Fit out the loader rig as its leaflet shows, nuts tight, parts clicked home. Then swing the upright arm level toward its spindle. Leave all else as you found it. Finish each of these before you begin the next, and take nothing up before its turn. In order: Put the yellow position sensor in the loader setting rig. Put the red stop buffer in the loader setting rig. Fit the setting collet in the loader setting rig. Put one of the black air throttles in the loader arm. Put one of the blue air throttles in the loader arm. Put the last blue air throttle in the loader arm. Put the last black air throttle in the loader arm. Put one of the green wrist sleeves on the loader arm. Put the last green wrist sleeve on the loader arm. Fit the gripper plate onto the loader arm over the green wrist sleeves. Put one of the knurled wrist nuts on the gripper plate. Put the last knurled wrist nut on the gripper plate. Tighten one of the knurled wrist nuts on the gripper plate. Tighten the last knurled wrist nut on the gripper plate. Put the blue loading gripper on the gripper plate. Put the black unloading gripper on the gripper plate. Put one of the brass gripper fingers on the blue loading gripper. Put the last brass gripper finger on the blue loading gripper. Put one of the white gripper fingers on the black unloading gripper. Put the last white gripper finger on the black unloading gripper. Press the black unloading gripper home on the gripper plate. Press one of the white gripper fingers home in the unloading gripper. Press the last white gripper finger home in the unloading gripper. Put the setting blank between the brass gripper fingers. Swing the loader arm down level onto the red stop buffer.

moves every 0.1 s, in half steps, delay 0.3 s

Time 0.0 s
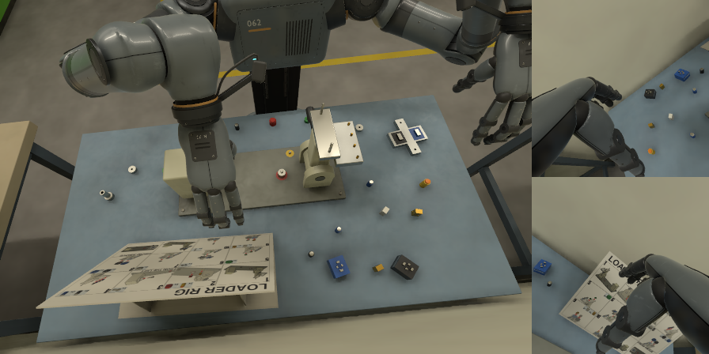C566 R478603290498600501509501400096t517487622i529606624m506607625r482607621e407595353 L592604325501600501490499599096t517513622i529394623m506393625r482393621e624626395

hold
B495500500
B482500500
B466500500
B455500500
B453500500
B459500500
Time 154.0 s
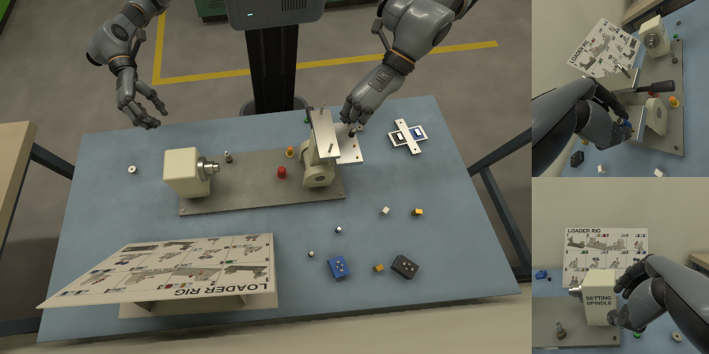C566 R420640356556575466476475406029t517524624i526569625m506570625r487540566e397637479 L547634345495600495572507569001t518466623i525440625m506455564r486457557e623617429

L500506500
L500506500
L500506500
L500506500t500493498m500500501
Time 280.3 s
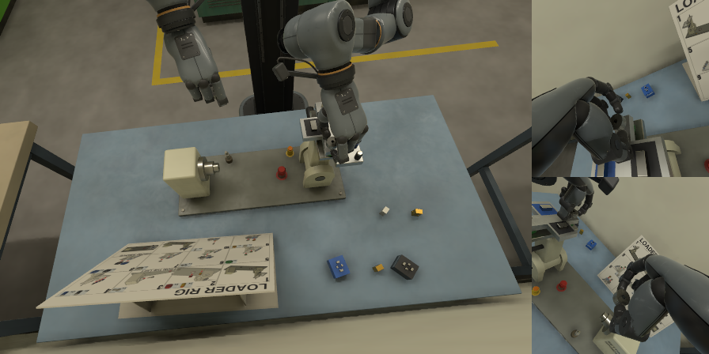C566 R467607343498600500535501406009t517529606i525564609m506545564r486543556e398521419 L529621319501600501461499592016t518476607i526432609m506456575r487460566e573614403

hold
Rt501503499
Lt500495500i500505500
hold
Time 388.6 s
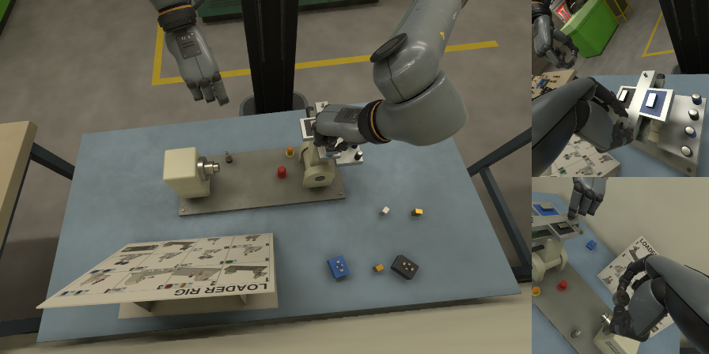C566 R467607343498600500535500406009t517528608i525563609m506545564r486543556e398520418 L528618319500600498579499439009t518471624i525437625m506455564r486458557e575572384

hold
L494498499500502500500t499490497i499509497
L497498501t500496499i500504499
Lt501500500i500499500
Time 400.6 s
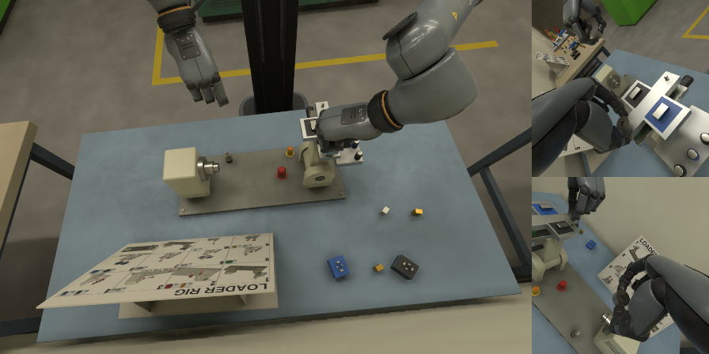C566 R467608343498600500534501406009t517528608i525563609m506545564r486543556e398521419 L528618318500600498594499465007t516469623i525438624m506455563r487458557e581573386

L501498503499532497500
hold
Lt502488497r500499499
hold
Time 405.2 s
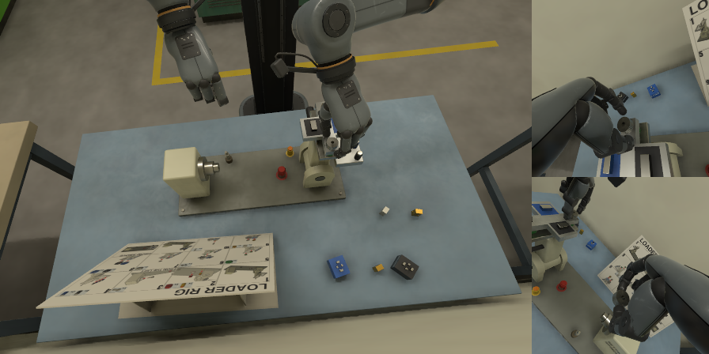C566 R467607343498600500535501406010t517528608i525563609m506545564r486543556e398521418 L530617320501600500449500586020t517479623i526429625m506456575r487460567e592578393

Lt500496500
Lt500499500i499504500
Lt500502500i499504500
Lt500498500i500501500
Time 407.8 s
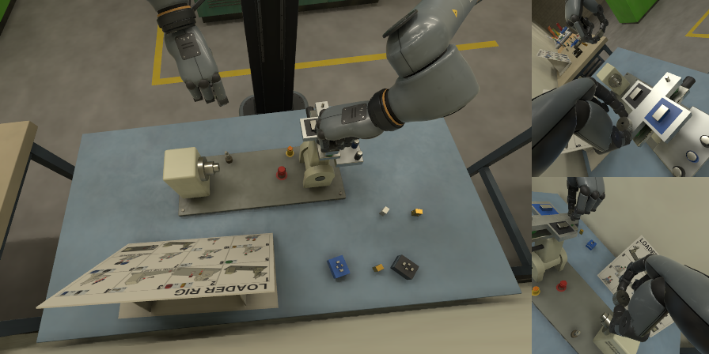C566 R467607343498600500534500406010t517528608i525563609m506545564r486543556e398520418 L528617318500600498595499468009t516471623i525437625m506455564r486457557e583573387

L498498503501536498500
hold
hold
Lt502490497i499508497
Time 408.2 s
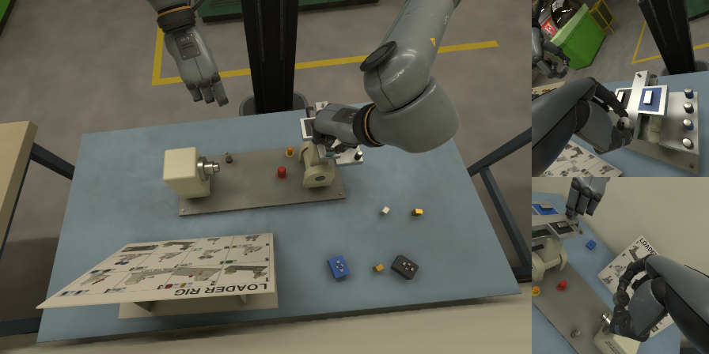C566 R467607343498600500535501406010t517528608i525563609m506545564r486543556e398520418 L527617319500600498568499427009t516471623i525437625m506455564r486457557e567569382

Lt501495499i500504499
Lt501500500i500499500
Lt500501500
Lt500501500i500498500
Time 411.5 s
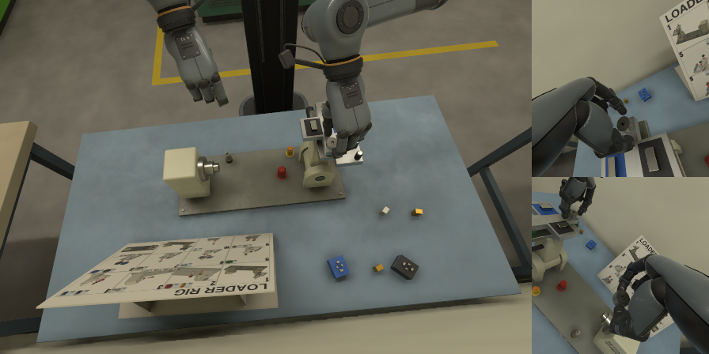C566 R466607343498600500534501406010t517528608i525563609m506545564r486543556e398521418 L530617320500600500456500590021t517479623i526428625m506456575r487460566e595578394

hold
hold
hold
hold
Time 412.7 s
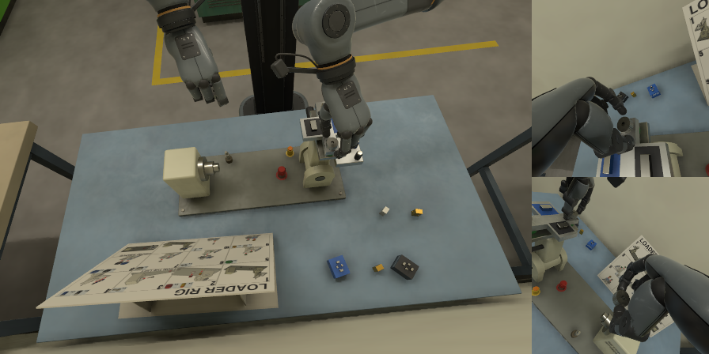C566 R467607343498600500535501406010t517528608i525563609m506545564r486543556e398521418 L530618320501600501449500586021t517479623i526428625m506456575r487460566e593577393

Lt500496500i500504500
Lt500496500i500504500
Lt500501500i500504500
Lt500498500i500501500
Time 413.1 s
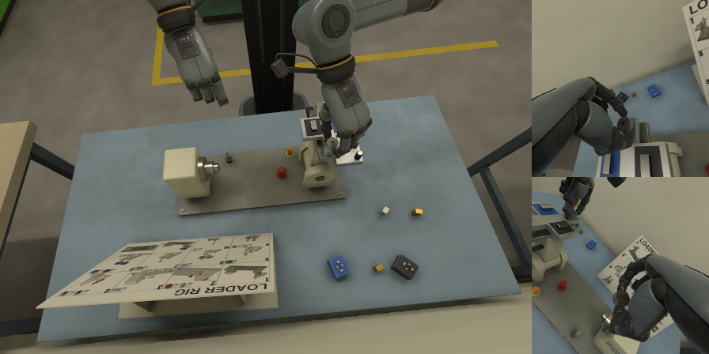C566 R467607343498600500534501406010t517528608i525563609m506545564r486543556e398521418 L530618320501600501449500586013t517474624i525433625m506456575r487460566e593577393

Lt501494498i500505498m500500498r500500499
L500500500t501488497i499509497m500500497r500500497
L500500500500512500500t501488497i499510497m500500497
L499498497500530500500m500500497r500500497
L501498498500552500500m500500497r500500497
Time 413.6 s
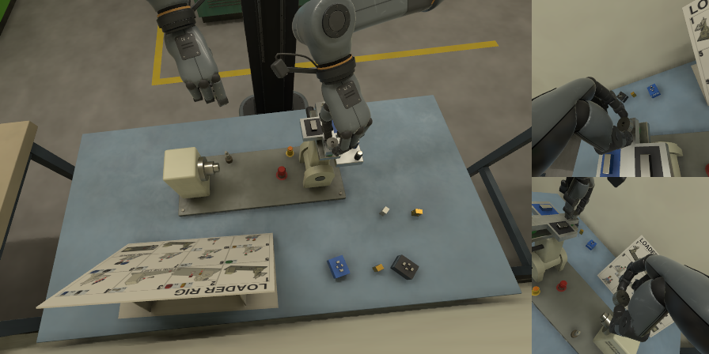C566 R467607343498600500534501406010t517528608i525563609m506545564r486543556e398521418 L530618320501600501449500586010t517472623i525436624m506456573r487460565e593577393

L501498498500572500500m500500497r500500497e548484532
L499500497500584500500m500500497r500500497
L499500497500588500500
L499498497500588500500m500500497r500499498
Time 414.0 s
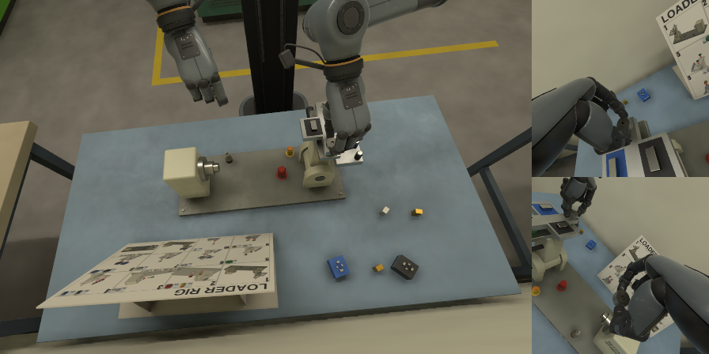C566 R467608343498600500535501406010t517528608i525563609m506545564r486543556e398521418 L530618319502600501483500599009t516472623i525437624m506456569r487460561e600575397

L499498497502588501500
L498500499501588503500m500500497r500499498
L498500499501588503500
L498498499500588500500
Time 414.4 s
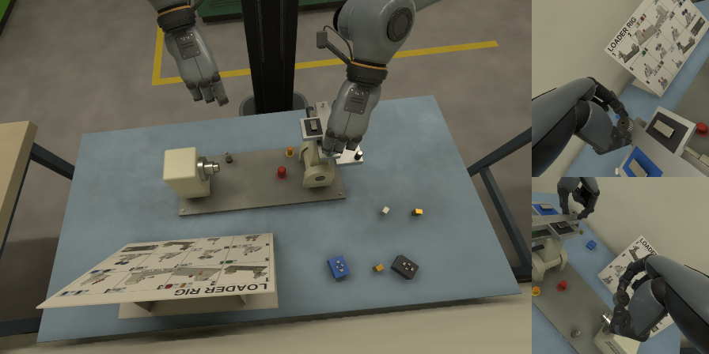C566 R467607343498600500535500406010t517528608i525563609m506545564r486543556e398521418 L530618318503600500547499588009t516472623i525437624m506456566r487459558e606572403

L497500501500590500500m500499499r500499499
L497500501502590501500
L497498501503588499500
L497498501503588499500
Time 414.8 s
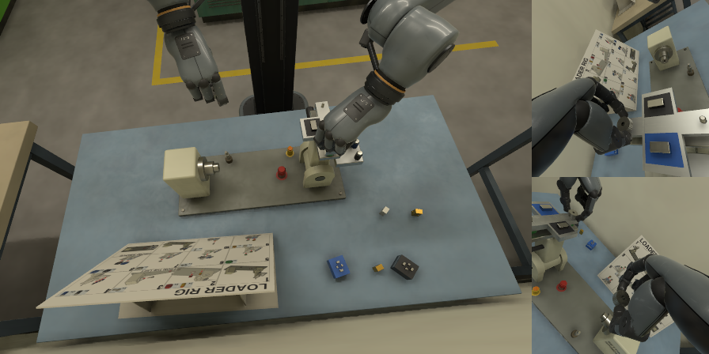C566 R466607343498600500534500406010t517528608i525563609m506545564r486543556e398521418 L529618318502600498591499541009t516471623i525437624m506455564r487459557e603572399

L496500502503590499500
L496500502501590498500e406484450
L496500502501588498500
L498500503501578498500
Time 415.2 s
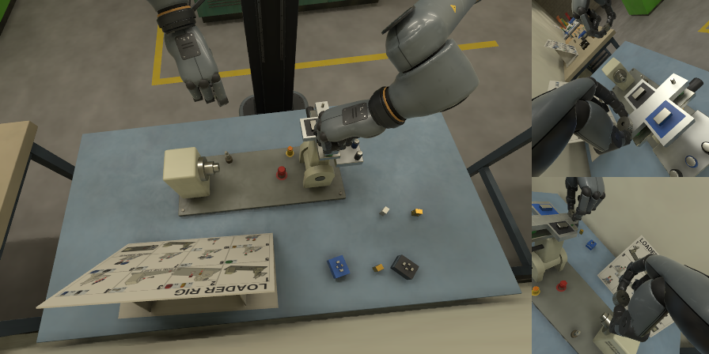C566 R467607343498600500534500406010t517528608i525563609m506545564r486543556e398521418 L528618318501600498597499477009t516471623i525436625m506455563r487458556e588573389

L498500503503560499500
L498498503501538498500
hold
L499500502501504498500
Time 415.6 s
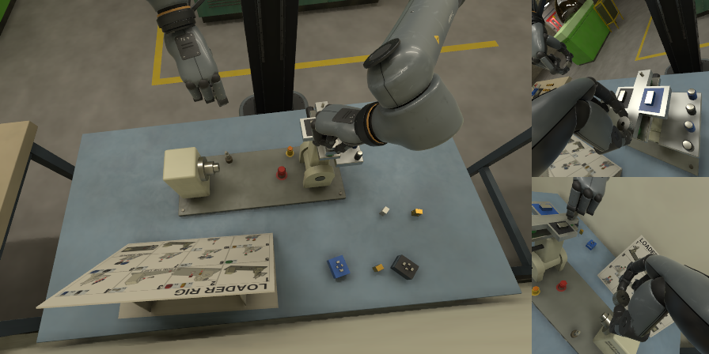C566 R466607343498600500534500406010t517528608i525563609m506545564r486543556e398521418 L527618319500600498573499432009t516471623i525436625m506455563r487458556e573570383

hold
L499498502
hold
Lt503490498r500499500
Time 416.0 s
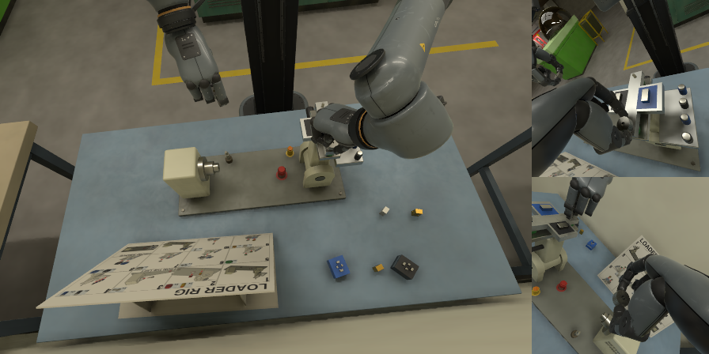C566 R467607343498600500535501406010t517528608i525563609m506545564r486543556e398521418 L527618319500600498565499424009t516471623i525436625m506455563r487458556e565569381

Lt501495499i499505499
L499500502t499500500i500499500r500501500
L499500502t500501500r500501500
Lt500501500i500498500
Lt500501500i500498500
Lt500503500i500496500
Lt501506500i501495500m500501505r500501504
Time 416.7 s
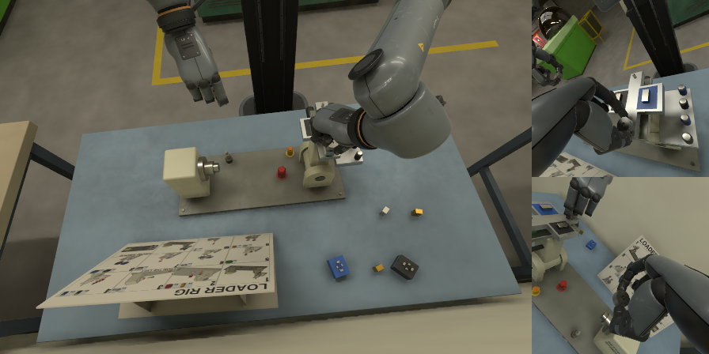C566 R467607343498600500534501406010t517528608i525563609m506545564r486543556e398521418 L527618319500600498565499424013t516474624i525435625m506455563r487458556e565569382

Li500495500m500500506r500501505
Lt501503500m500500506r500500507
Lm500500506r500501506
Lr500501505
Lm500501504
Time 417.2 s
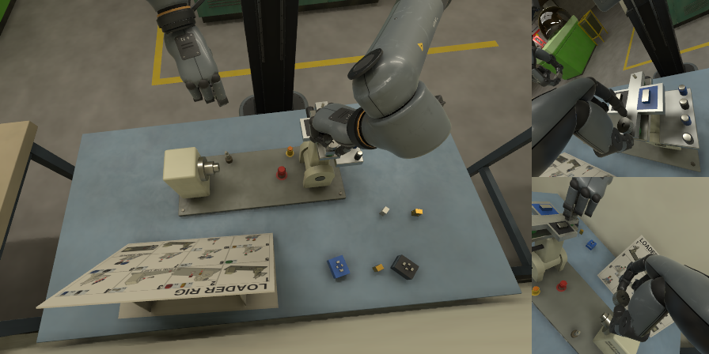C566 R466607343498600500534501406010t517528608i525563609m506545564r486543556e398521418 L527618319500600499565499424019t516479624i526430625m506456568r487459560e565569382

L500500500500486500500
L500500500500466500500
L503500499500442500500e579510520
L504500498499418502500
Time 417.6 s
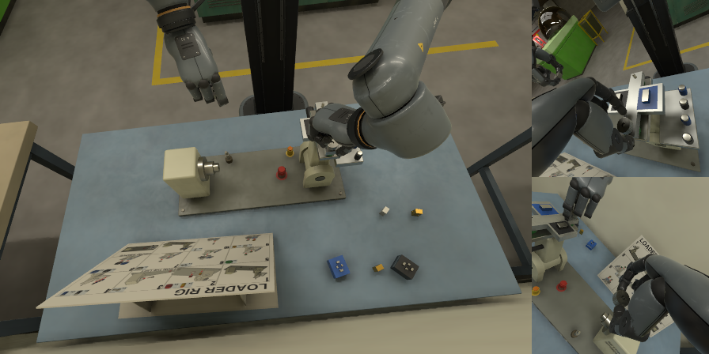C566 R466607343498600500534501406010t517528608i525563609m506545564r486543556e398521418 L527618319500600499566499425021t517480624i526429625m506456574r487460566e567569382

L504500500499406502500
L502498501499402502500
L502498501499402502500
L502500501499402502500e576486553
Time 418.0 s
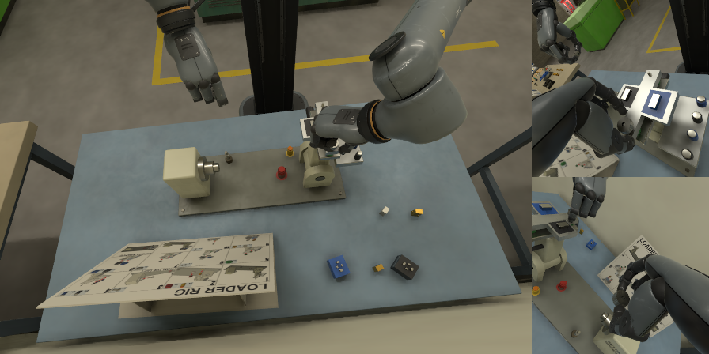C566 R466608343498600500535501406010t517528608i525563609m506545564r486543556e398522419 L528618318502600499594498465021t517480624i526429625m506456575r487460566e587572389

L502500501499404502500
L502500501496408502500
L501500503497408501500e528512528
L501500503499404502500
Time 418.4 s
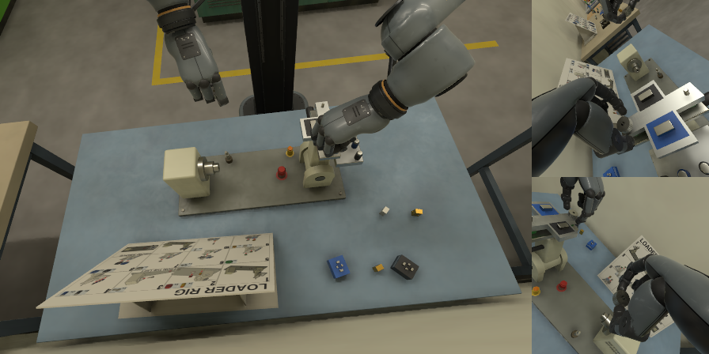C566 R467607343498600500535501406010t517528608i525563609m506545564r486543556e398521418 L529618318503600500593498538021t517480624i526429625m506456575r487460566e603570399

L500500500497402501500
L500498500497400501500
L499500502497402501500
L501500503498400499500
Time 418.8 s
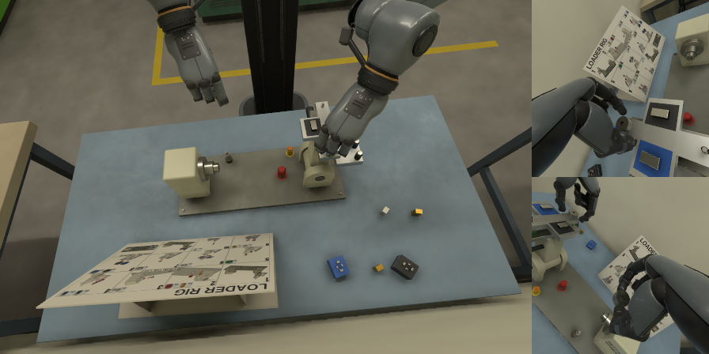C566 R467607343498600500535501406010t517528608i525563609m506545564r486543556e398521419 L530618319502600501546498589020t517479624i526429625m506456575r487460566e606573403

L499500502499408497500
L499500502499428497500e451498465
L500500500499454497500
hold
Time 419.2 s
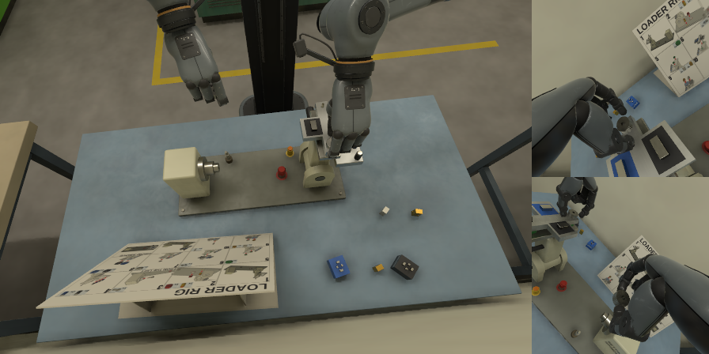C566 R467607343498600500534501406010t517528608i525563609m506545564r486543556e398521419 L530618320500600501475499597020t517479624i526429625m506456575r487460566e597577396

L502500501501494498500
hold
hold
Lt500495500i500504500
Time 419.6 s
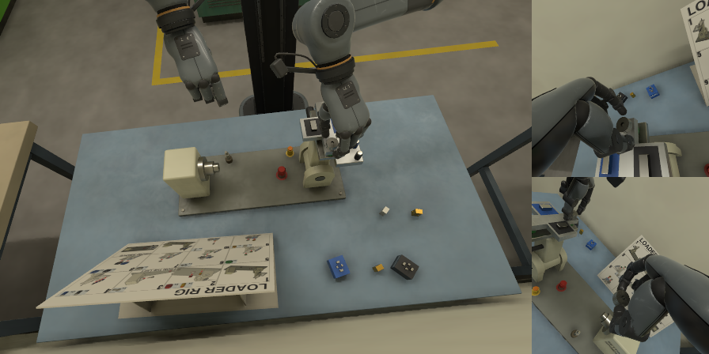C566 R466608343498600500534501406010t517528608i525563609m506545564r486543556e398520418 L530618320500600500449500586020t517479624i526429625m506456575r487460566e593576393

hold
Lt500495500i500504500
Lt500496500i500504500
Lt500496500i500504500
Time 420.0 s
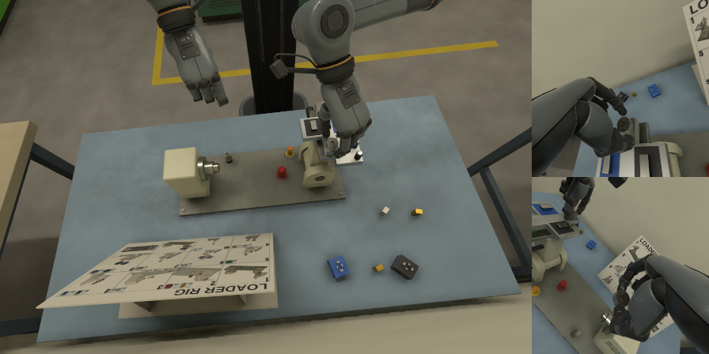C566 R466607343498600500535501406010t517528608i525563609m506545564r486543556e398521418 L530617320501600501448500586016t517476624i525431625m506456575r487460566e593576393

Lt500496500i500504500
Lt500500499i500499500
Lt500496499i500504499m500500499
Lt501491498i500508498m500500497r500500497
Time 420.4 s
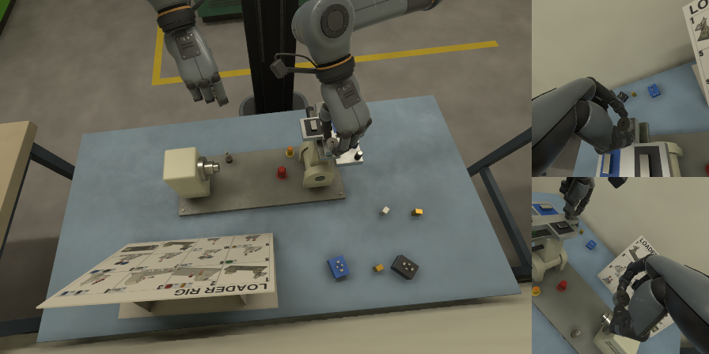C566 R466607343498600500534500406010t517528608i525563609m506545564r486543556e398521418 L530617320501600501449500586011t517473624i525435625m506456575r487460566e593576393

Lt501488497i499511496
L500500500500508500500i499510497m500500497r500500497
L500500500500526500500t501488497i499510497m500500497r500500497
L503500499500548500500m500500497r500500497
L503500499500570500500m500500497r500500497e548486532
L501500498500582500500m500500497r500500497
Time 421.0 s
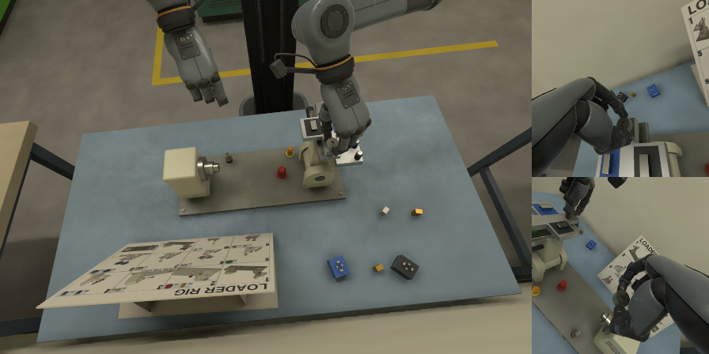C566 R466608343498600500534501406010t517528608i525563609m506545564r486543556e398521418 L530618320501600501453500588008t516471623i525437624m506456571r487460563e594576394

L501500498500588500500
L499500497502588501500t502489497m500500497r500499498
L499500497502588501500
L499500497499588502500
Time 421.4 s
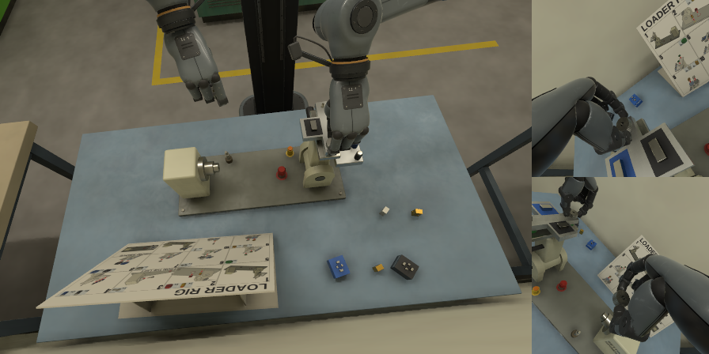C566 R467607343498600500535500406010t517528608i525563609m506545564r486543556e398521418 L529618319502600500504500600008t516471623i525437624m506456567r487460559e604573401

L499500497499588502500i499510497m500499498r500499499
L499500497502588501500
L497500498502588501500
L497500498502588501500
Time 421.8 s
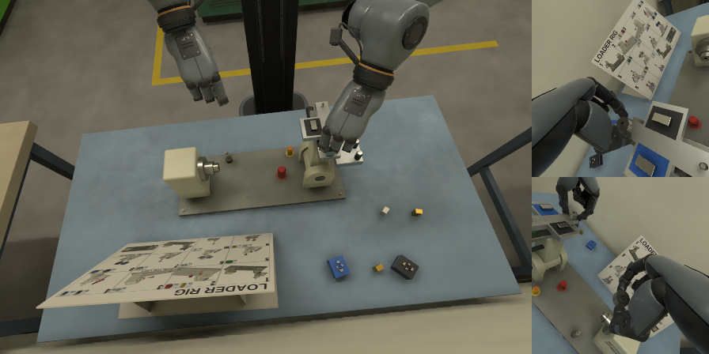C566 R467607343498600500535500406010t517528608i525563609m506545564r486543556e398521418 L529618319502600499564499577008t516471623i525437624m506456565r487459558e606570403

L497500498500590500500
L496500500501590498500
L496500500503590499500e418494450
L496500500503590499500
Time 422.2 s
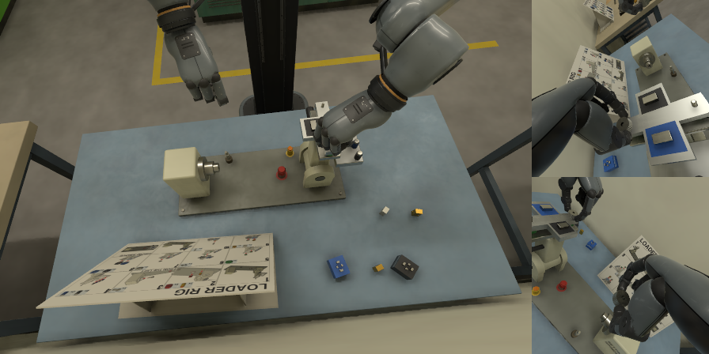C566 R467607343498600500535500406010t517528608i525563609m506545564r486543556e398521418 L529618318502600499595499530009t517472623i525437624m506455563r487458557e601572398

L495500501501590498500r500499499
L495500504501580498500i499509497
L498500503501562498500
L498498503501542498500
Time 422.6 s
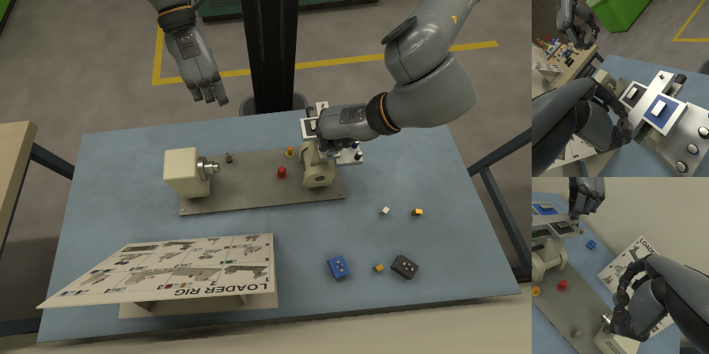C566 R467607343498600500535500406010t517528608i525563609m506545564r486543556e398521419 L528618318500600498590499457006t517469623i525438624m506455563r487458557e579571385

L498498503501522498500
hold
hold
hold
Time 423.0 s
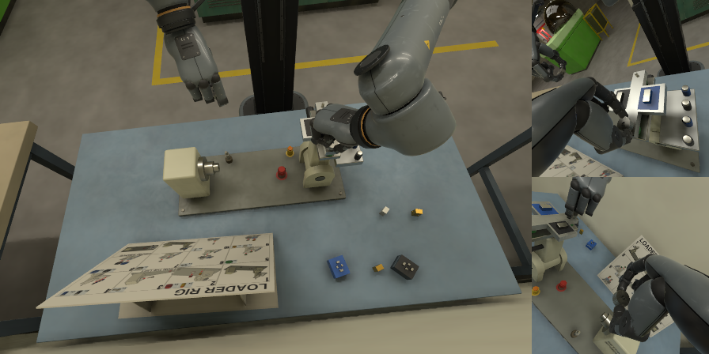C566 R466607343498600500534501406010t517528608i525563609m506545564r486543556e398521419 L527618319500600498566499425007t518470623i525439624m506455563r486457556e566569382

hold
Lt499492498i499507498
Lt500497499i500502499
L500500500t500501500i500499500
Lt500501500i500499500
Lt500501500i500498500
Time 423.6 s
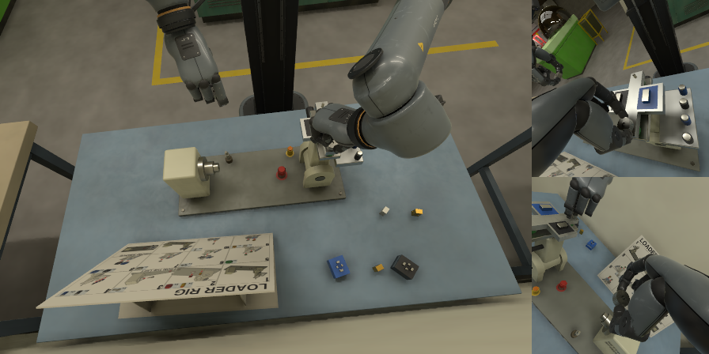C566 R467608343498600500535501406010t517528608i525563609m506545564r486543556e398521419 L527618319500600498565498424007t518471623i525439624m506455563r486457556e566569382

Lt500502500i500498500
Lt500505500i500495500m500500501r500500501
Lt500506500i501494500m500501505r500501505
Li500494501m500500506
Lm500500506r500501505
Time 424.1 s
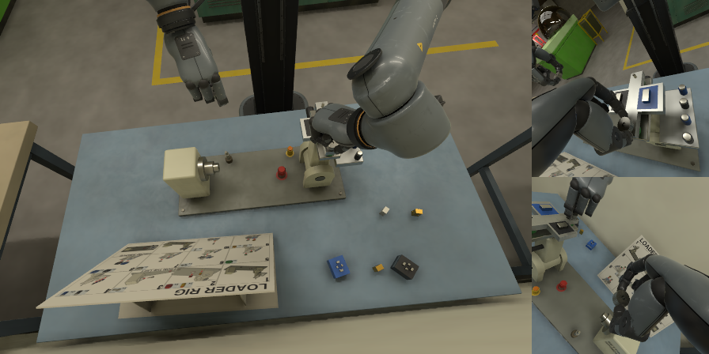C566 R466607343498600500534501406010t517528608i525563609m506545564r486543556e398521419 L527618319500600498565498424011t518473623i525436624m506455563r486457556e565569381

Lt499501501m500500506r500501505
Li500498500m500501505r500501505
L502500501500498500500i500499500
L502500501500480500500m500500502
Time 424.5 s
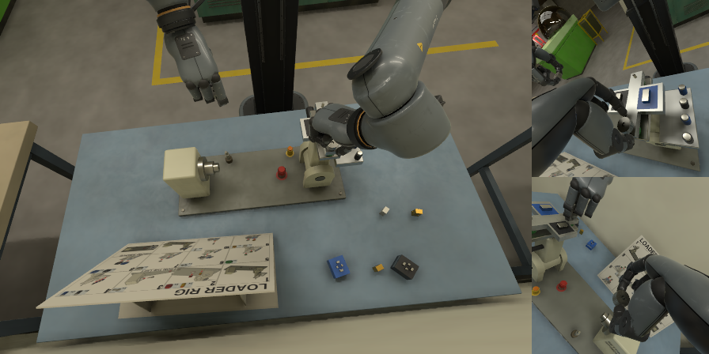C566 R466607343498600500534501406010t517528608i525563609m506545564r486543556e398521419 L527618319500600498565498424019t518478623i526430625m506456570r487459562e565569381

L500500500500460500500e556506514
L503500499500434500500
L504502498499414502500
L505500499499404502500e612512551
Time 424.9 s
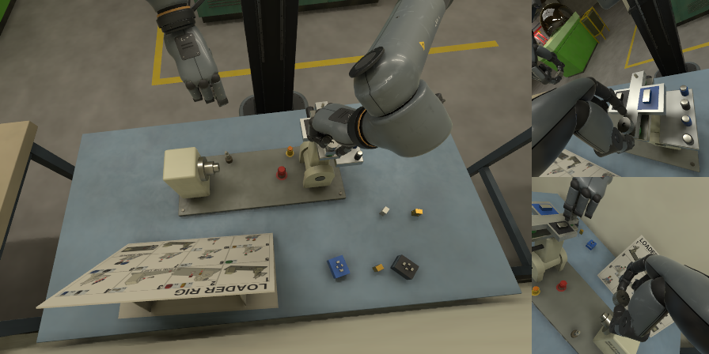C566 R466608343498600500534501406010t517528608i525563609m506545564r486543556e398521418 L527618319501600498573498431020t517479624i526428625m506456575r487459566e571569383

Rt502505498 L504498500499400502500
L502500501499400502500
L499498502498402503500
L502500501498404503500
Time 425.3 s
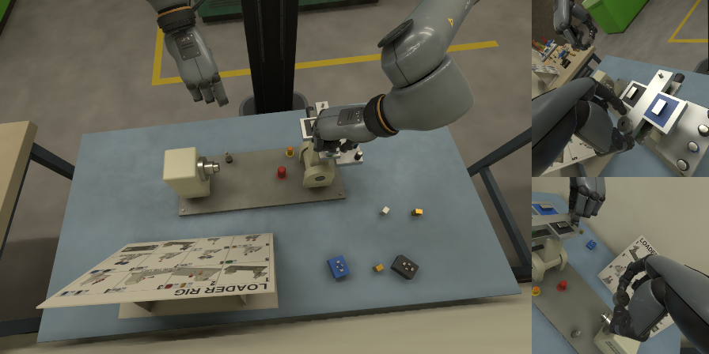C566 R467608343498600500535501406010t517528608i525563609m506545564r486543556e398522419 L528618318503600499599497488020t517479624i526428625m506456575r487459566e593572392

L502500501499408502500
L501500503499410502500e524510526
L499500502497406501500
L502500501497404501500
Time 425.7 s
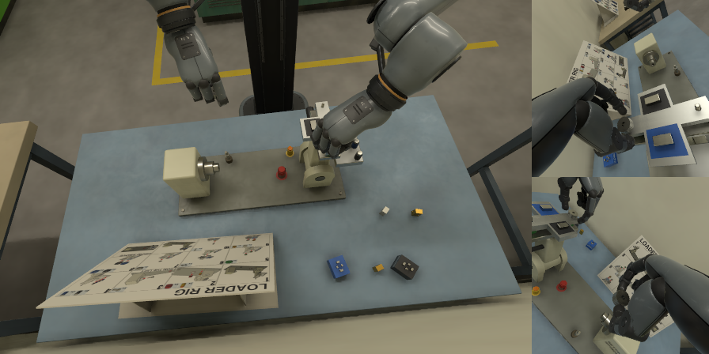C566 R467607343498600500535501406009t518528608i525563609m506545564r486543556e398522419 L529618318502600500582498557020t517479624i526428625m506456575r487459566e605569401

L501500503497404501500
L499500502498402499500
L499500502498400499500
L499500502498412499500e447510460
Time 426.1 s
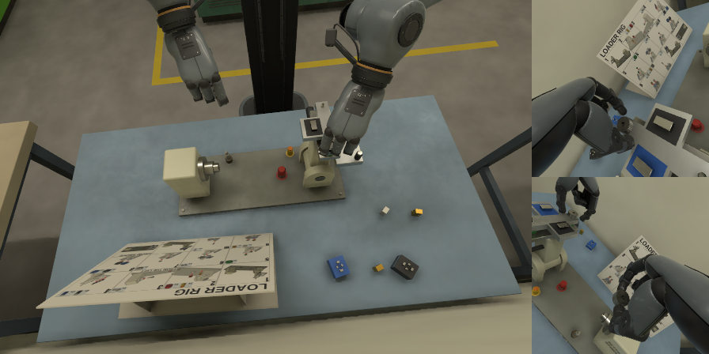C566 R467607343498600500534501406009t518528608i525563609m506545564r486543556e398521418 L530618319501600501526499597020t516479624i526428625m506456575r487459566e605573401

L500500500499432497500e453494466
L500500500499460497500
L500500500499482497500
L502500501
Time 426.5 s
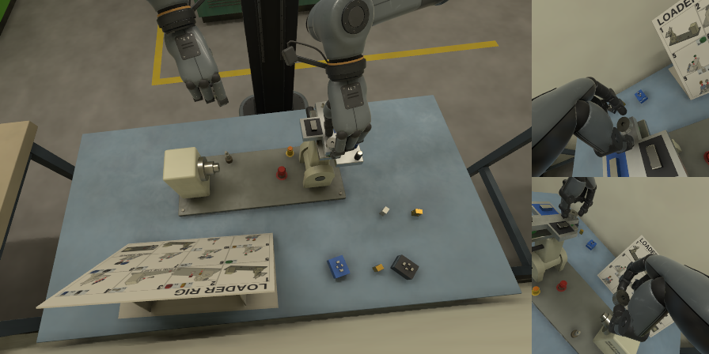C566 R466607343498600500534501406009t518528608i525563609m506545564r486543556e398521418 L530618320500600501465499594020t516479624i526428625m506456575r487459566e597576396

hold
Lt500498499
Lt500493500i499505500
Lt500494500
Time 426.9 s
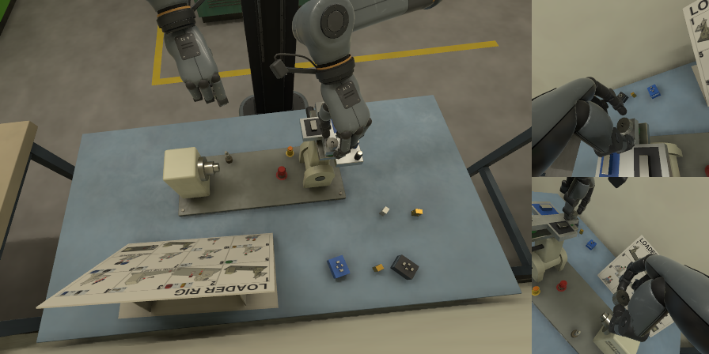C566 R467607343498600500534501406009t518528608i525563609m506545564r486543556e398520418 L530617320501600500448500586020t516479624i526428625m506456575r487459566e593575393

Lt500495500i499505500
Lt500495500i499505500
Lt500500499i499505500
Lt500501500i499505500
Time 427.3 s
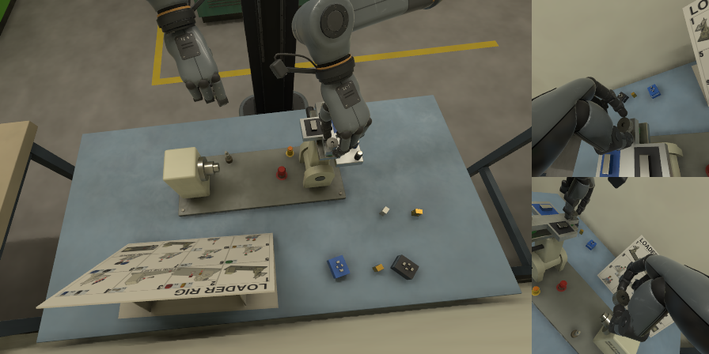C566 R466607343498600500535500406009t518528608i525563609m506545564r486543556e398520418 L530617320501600500449500586012t517473624i525433625m506456575r487459566e593575393

Lt500499500i500501500
Lt501494499i500504498m500500499
Lt501491498i500506498m500500497r500500497
Lt501493499i500505499
